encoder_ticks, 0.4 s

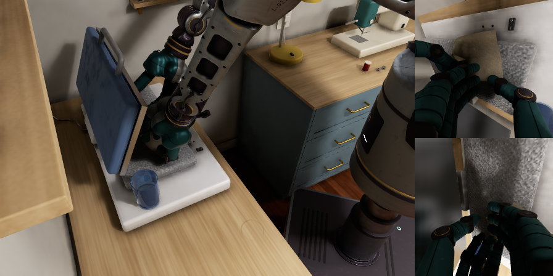R joints 0 67 14 79 138 -13 -7, 918 123 947, 40 40 -82, -59 -58 -57, 19, tips 0 -24 231, 37 23 234, 0 22 234, -37 22 234. L joints 18 53 6 101 -24 -2 -42, 826 210 905, 47 -28 -84, -58 62 -53, 20, tips 0 25 232, 37 -23 235, 0 -23 234, -37 -23 234. Torso joints 230. Camera 441 861 1625, 23 -69 -69, -95 -31 -1
2049,2812,2213,2946,3614,1903,1972,19,0,-24,231,37,23,234,0,22,234,-37,22,234,2258,2649,2118,3201,1774,2022,1574,20,0,25,232,37,-23,235,0,-23,234,-37,-23,234,230

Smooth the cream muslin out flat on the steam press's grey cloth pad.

2032,2867,2204,2909,3602,1923,1975,20,0,-25,232,37,23,235,0,23,235,-37,23,235,2258,2653,2117,3200,1773,2020,1573,29,0,34,235,37,-23,235,0,-23,234,-37,-23,234,230
